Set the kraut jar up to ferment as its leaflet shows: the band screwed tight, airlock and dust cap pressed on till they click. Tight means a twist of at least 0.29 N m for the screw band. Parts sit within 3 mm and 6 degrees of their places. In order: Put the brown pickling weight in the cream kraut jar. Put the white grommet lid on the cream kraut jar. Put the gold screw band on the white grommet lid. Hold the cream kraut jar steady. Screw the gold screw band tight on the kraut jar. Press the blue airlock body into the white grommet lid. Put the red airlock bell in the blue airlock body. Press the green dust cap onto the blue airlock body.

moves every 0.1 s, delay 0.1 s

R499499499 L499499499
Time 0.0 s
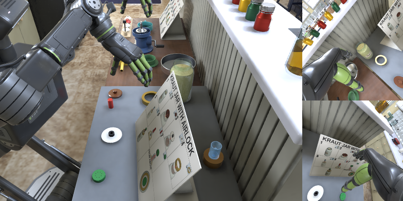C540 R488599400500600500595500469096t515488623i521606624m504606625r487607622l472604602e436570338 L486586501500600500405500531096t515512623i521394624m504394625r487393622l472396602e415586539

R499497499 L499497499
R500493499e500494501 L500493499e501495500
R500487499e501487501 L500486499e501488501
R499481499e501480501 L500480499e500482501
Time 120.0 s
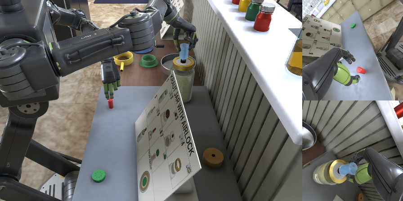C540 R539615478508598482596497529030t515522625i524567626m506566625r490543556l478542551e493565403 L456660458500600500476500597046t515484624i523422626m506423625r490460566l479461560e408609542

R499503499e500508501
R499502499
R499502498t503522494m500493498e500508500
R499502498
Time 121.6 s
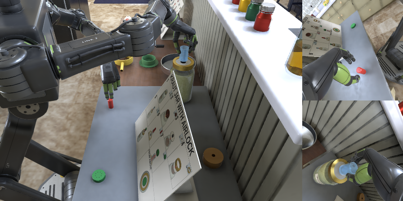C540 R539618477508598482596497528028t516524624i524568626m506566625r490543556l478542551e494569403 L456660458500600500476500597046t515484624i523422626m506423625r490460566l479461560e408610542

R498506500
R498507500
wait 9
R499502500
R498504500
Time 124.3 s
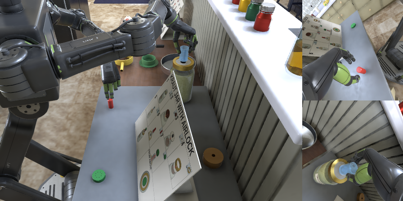C540 R539618477508598482596497528028t516524624i524568626m506566625r490543556l478542551e494568403 L456660458500600500476500597046t515484624i523422626m506423625r490460566l479461560e408610542

R498497499
hold
hold
hold
hold
hold
R498497499
R498496499
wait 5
R499498498
Rt503537485i497476491
hold
hold
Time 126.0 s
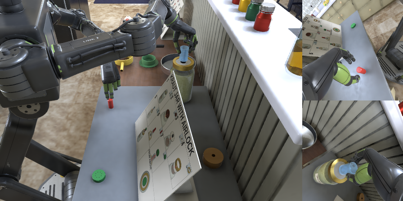C540 R539618477508598482596497529028t516524624i525568626m506567625r490543556l478542551e494568402 L456660458500600500476500597046t515484624i523422626m506423625r490460566l479461560e408610542

R499499498
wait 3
Rt502527492i497483495m499489496
Rt500508499i499495499m500497499
Rt500499500i500501500m500501500
Rt500497500i500503500m500503500
Rt500496500i500505500m500505500r500500501
Rt499484499i500517499m500518499r500499502l500499501
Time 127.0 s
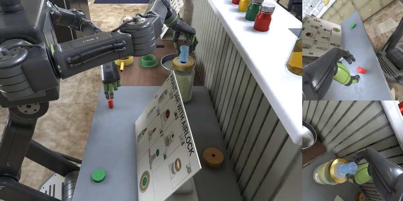C540 R539618477508598482596497529033t516521624i525571626m506569626r490543556l478542551e494568402 L456660458500600500476500597046t515484624i523422626m506423625r490460566l479461560e408610542

Rt499487500i499515499r500498506l501498505
Ri499509499m500510500r500499504l500498504
Rt500498500i499501500m500502500r500499506l501498504
Rr500499505l501499505
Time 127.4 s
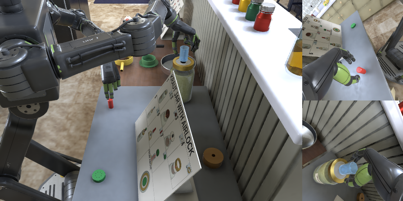C540 R539618477508598482596497529063t515508624i524586625m506586625r490541560l478540555e494568402 L456660458500600500476500597046t515484624i523422626m506423625r490460566l479461560e408610542

hold
R499498499r500500502
hold
hold
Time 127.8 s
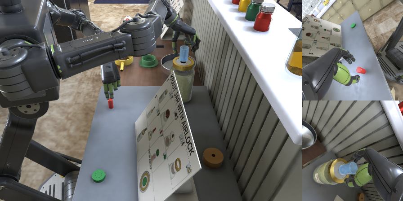C540 R539618477508598482596497529062t515508624i524585626m506585625r490540566l479539559e494568402 L456660458500600500476500597046t515484624i523422626m506423625r490460566l479461560e408610542

R499497498
R499486498
R499474499
R499466499
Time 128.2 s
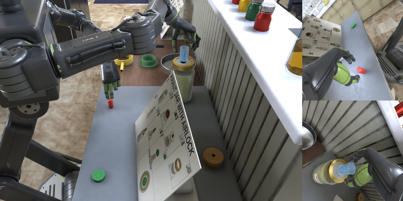C540 R540614477508598482596497529062t515508624i524585626m506585625r490540566l479539559e494567402 L456660458500600500476500597046t515484624i523422626m506423625r490460566l479461560e408610542

R499464497
R497469491501500501500
R494476484503501502500
R491483473503502502500
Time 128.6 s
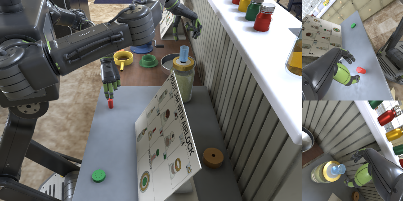C540 R539601475507598483596498528062t515508624i524585626m506585625r490540566l479539559e493560401 L456660458500600500476500597046t515484624i523422626m506423625r490460566l479461560e408610542

R488485463503502502500i500501500m500501500
R485487455503501502500
R482488450503501502500t500499500i500501500m500501500
R481489447502502502500m500501500
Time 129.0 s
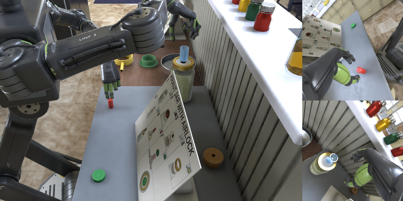C540 R533595460505599488596499526063t515508624i524586626m506586625r490540566l479539559e499556385 L456660458500600500476500597046t515484624i523422626m506423625r490460566l479461560e408610542

R482490448502502502500t500498500i500502500m500502500e505501450
R483491452502501503500
R485491454502501503500t500498500i500502500m500502500
R487491455502501502500
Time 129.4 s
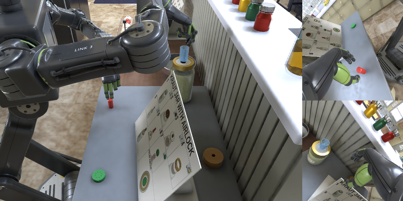C540 R526591439502600492597500524067t515506624i524588626m506588625r490540566l479539559e501555363 L456660458500600500476500597046t515484624i523422626m506423625r490460566l479461560e408609542

R488491456t500498500i500502500m500502500
R489493457501501501500m500501500
R492494457501501501500t500498500m500502500
R494494457502501501500m500501500
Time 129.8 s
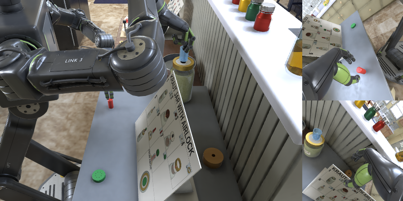C540 R521588421501600494597500523070t515504624i524590626m506590625r490540566l479539559e498556344 L456660458500600500476500597046t515484624i523422626m506423625r490460566l479461560e408609542

R496493458t500498500i500502500m500502500
R497493457501501501500
R498493456502501501500t500498500i500502500m500502500
R499494456
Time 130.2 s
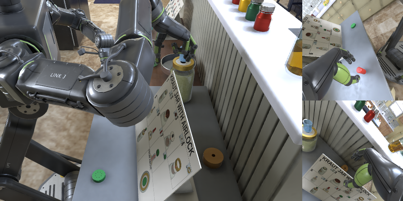C540 R520586402500600497598500522074t515502624i524591626m506592625r490540566l479539559e491558326 L456660458500600500476500597046t515484624i523422626m506423625r490460566l479461560e408609542

R499495456501500501500t500498500i499502500m500502500
R500496461501501501500m500501500
R500497467501501500500t500498500i500502500m500502500
R500497477501500500500m500501500
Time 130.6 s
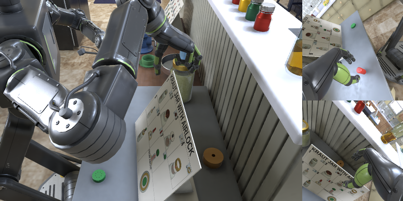C540 R520584385499600499598501521078t515500624i523593626m506593625r490540566l479539559e480562311 L456660458500600501476500597046t515484624i523422626m506423625r490460566l479461560e408609542

R500498485
R499499493
R499499498
hold
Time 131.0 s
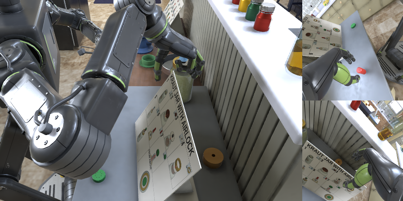C540 R520584379499600500598501521080t515499624i524594626m506594625r490540566l479539559e475564306 L456660458500600501476499597046t515484624i523422626m506423625r490460566l479461560e408609542

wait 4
R499498501
hold
R498499501
hold
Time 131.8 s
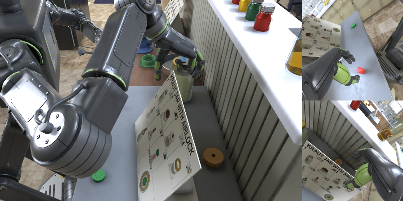C540 R520583379499600500598501521080t515499624i524594626m506594625r490540566l479539559e475564306 L456660458500600501476500597046t515484624i523422626m506423625r490460566l479461560e408609542

hold
R499499500 L499503500t500499500i500501500
L499506499
L499509499t500494500i500503500m500502500r500500499l500500499
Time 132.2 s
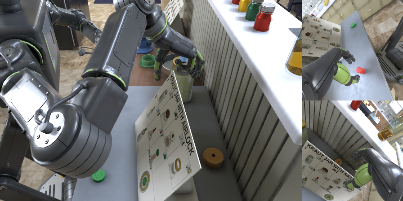C540 R520584379499600500598501521080t515499624i524594626m506594625r490540566l479539559e475564306 L456661458500600501476499597045t515483624i523423626m506423625r490460566l479461560e408610542

L499511499t500498500r500500501l499500500
L499512499t500494499i500503499m500503499r500500499l500500499
L500512500t500499500i500502500m500502500r500500501l500500501
L500512500499501500500t500497500i500502500r500500499l501500500
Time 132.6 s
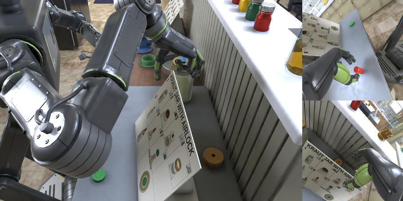C540 R520584379499600500598501521080t515499624i524594626m506594625r490540566l479539559e475564306 L456666457500600501476499597037t515478624i523426625m506426624r490460566l479461559e408612541

L499510499t500501501m500501501r500500501
L499507499t500496500i500502500m500501500r500500499
L499504499t500501500i500501500r500500501
hold
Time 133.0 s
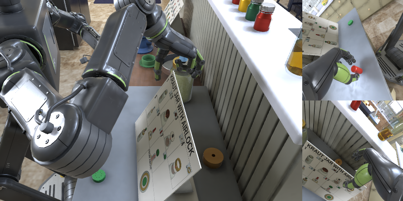C540 R520584379499600500598501521080t515499624i524594626m506594625r490540566l479539559e475564306 L456670457500600500477500597034t515476625i523428625m506427625r490460566l479461559e407613540

Li500499500
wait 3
Lr500500499
L499500502
hold
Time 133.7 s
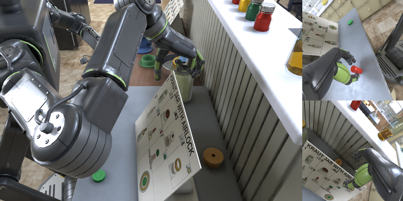C540 R520584379499600500598501521080t515499624i524594626m506594625r490540566l479539559e475564306 L456670457500600500476500597036t515478624i523427625m506427625r490460566l479461559e407613540

hold
hold
Lt500495500i500505500m500504500
hold
Lt500495500i500505500m500504500
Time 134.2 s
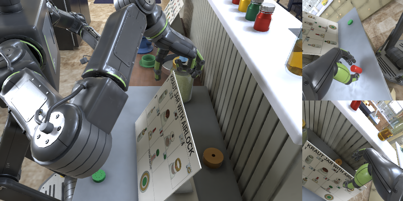C540 R520584379499600500598501521080t515499624i524594626m506594625r490540566l479539559e475564306 L456670457500600500476500597031t515476624i523430625m506430625r490460566l479461559e407613540

Lt500496500i500505500m500504500
Lt500496500i500505500m500504500
Lt500496500i500505500m500504500
Lt500496500i500505500m500504500
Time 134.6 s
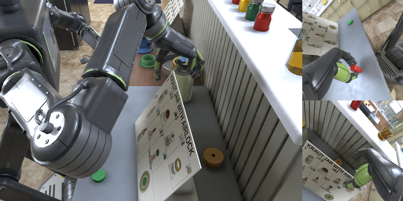C540 R520584379499600500598501521080t515499624i524594626m506594625r490540566l479539559e475564306 L456670457500600500476500597020t515471624i523436625m506435625r490460566l479461559e407613540

Lt500501500i500501500m500504500
Lt500501500m500502501
Lt500494498i500503499m500500499
Lt501488497i499505498m500502498r500500497l500500498
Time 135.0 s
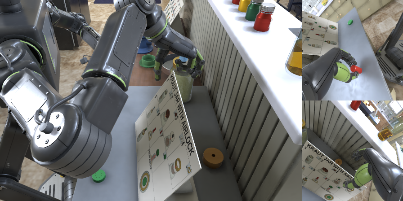C540 R520584379499600500598501521080t515499624i524594626m506594625r490540566l479539559e475564306 L456670457500600500476500597019t515472625i524438626m506437626r490460566l479461559e407613540

Lt501492498i500503499m500501499
Li499504499m500502499r500500497l500500497
L499494500t501493498m500503499r500500497
L500486501i499505499r500500497l500500498
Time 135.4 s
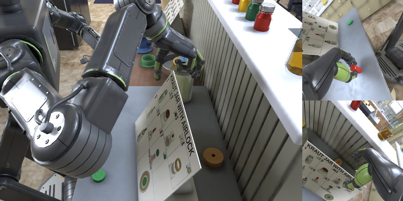C540 R520584379499600500598501521080t515499624i524594626m506594625r490540566l479539559e475564306 L456670457500600500476500597016t515469624i524438625m506437625r490460563l479461556e407613540

L501477501500499500500r500500497l500499498
L502469501500497500500r500499497l501499498
L505464502500495500500l500499498
L510465505500493500500t501492498r500499498l500499498
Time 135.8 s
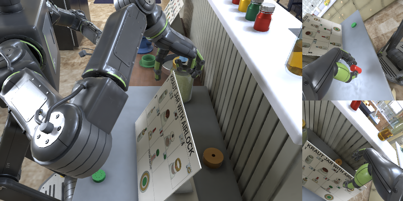C540 R520584379499600500598501521080t515499624i524594626m506594625r490540566l479539559e475564306 L457660458500600500474500596016t515469624i524439626m506437625r490460559l479460554e408610541

L514467507500492500500
L518469509500492500500r499499498l500499498
L521470510500492500500i499505498m500504499
L523471511500492500500r500499499
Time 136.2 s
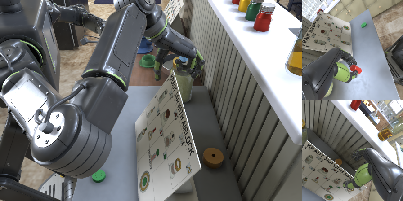C540 R520584379499600500598501521080t515499624i524594626m506594625r490540566l479539559e475564306 L464646461500600500463500593016t515469624i524439626m506437625r490459557l478459551e411605543

L525471512501492500500t501491498r500498499
L528471513501492500500
L528472512500491500500
L528473510500491500500i499505499
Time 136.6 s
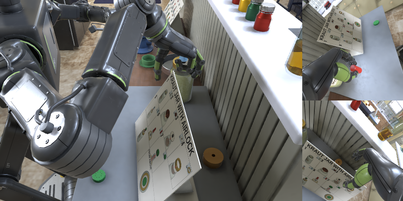C540 R520584379499600500598501521080t515499624i524594626m506594625r490540566l479539559e475564306 L476634466500600500452500588016t515469624i524439625m506437625r490457556l478458551e417601543

L528473510500492500500
L527474509500492500500
L526474508500490499500i499506498m500504498
L526473507501488499500
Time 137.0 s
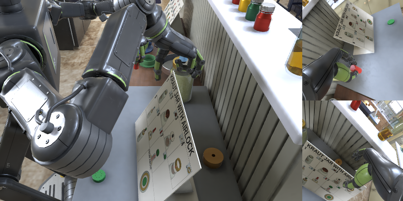C540 R520584379499600500598501521080t515499624i524594626m506594625r490540566l479539559e475564306 L488623470500600500441500581016t515469624i524439626m506437625r490457556l478458551e424598542

L526472506501487499500
L527471505500486500500
L528471505500485500500
L530472504500485499500
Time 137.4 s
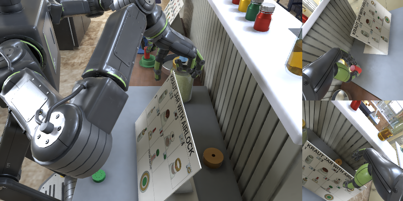C540 R520584379499600500598501521080t515499624i524594626m506594625r490540566l479539559e475564306 L500611472500600500426500567015t515469624i524439625m506437625r490457556l478458551e433593539

L530475504500486499500
L530478504500485500500
L531482504500485499500e521485487
L532487504501485499500
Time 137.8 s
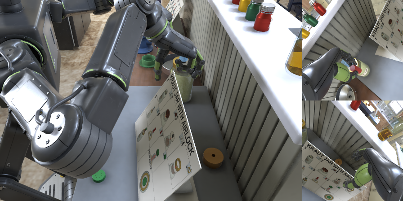C540 R520584379499600500598501521080t515499624i524594626m506594625r490540566l479539559e475564306 L512602474499600500414500552015t515469624i524439625m506437625r490457556l478458551e443587534

L533492505501485499500
L535497506500486499500
L534501506500487499500
L529503505500488499500
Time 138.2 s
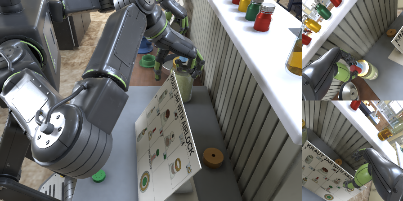C540 R520584379499600500598501521080t515499624i524594626m506594625r490540566l479539559e475564306 L529599476500600500404500529015t515469624i524439625m506437625r490457556l478458551e451583527

L522503503500491499500
L515503503500494499500
L508503503501496499500
L502501501
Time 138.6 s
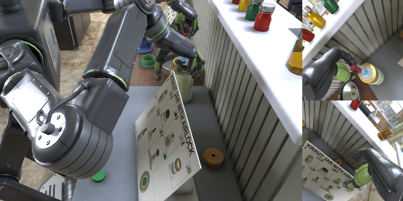C540 R520584379499600500598501521080t515499624i524594626m506594625r490540566l479539559e475564306 L539600477500600500402500518015t515469624i524439625m506437625r490457556l478458551e456582522

hold
L499499501
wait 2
L498500500499500500500
L497502500498500501500
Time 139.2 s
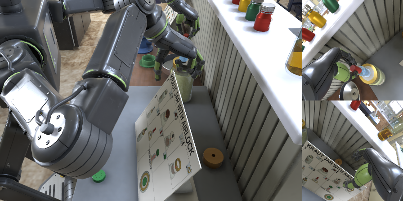C540 R520584379499600500598501521080t515499624i524594626m506594625r490540566l479539559e475564306 L539601477501600501401500517015t515469624i524439625m506437625r490457556l478458551e457582521

L497504499497500501500t502490497m500503499
L498505499497500501500
L498505500
L498504500
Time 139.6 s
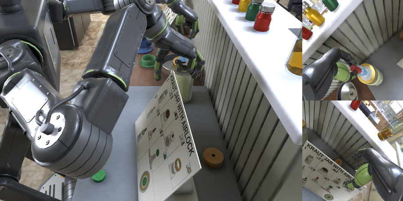C540 R520584379499600500598501521080t515499624i524594626m506594625r490540566l479539559e475564306 L539602477499600498401500517015t515469624i524439625m506437625r490457556l478458551e456584521

L498504500
L499504500
L499505501
L499505501
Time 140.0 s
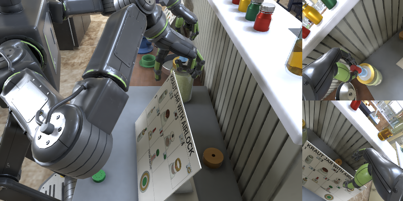C540 R520584379499600500598501521080t515499624i524594626m506594625r490540566l479539559e475564306 L539605476499600497401499517015t515469624i524439625m506437625r490457556l478458551e456585522

L499505501
L498504501
L498505500
L498505500
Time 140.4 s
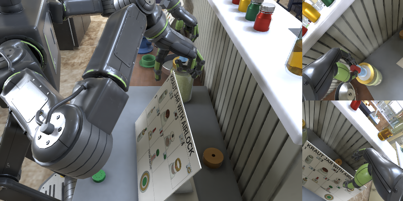C540 R520584379499600500598501521080t515499624i524594626m506594625r490540566l479539559e475564306 L539607476499600497401499517015t515469624i524439625m506437625r490457556l478458551e456586522

L498505500
L498504501
L499503501
L499501501
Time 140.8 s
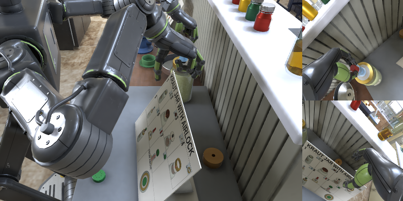C540 R520584379499600500598501521080t515499624i524594626m506594625r490540566l479539559e475564306 L539610476499600497401499517015t515469624i524439625m506437625r490457556l478458551e455588522

hold
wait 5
L498499502
hold
hold
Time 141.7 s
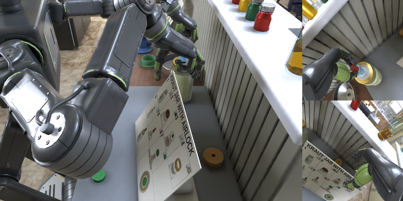C540 R520584379499600500598501521080t515499624i524594626m506594625r490540566l479539559e475564306 L539610477499600497401499517015t515469624i524439625m506437625r490457556l478458551e455588522

L499499501
Lt500491498
hold
hold
Lt501495499i500503499m500502499
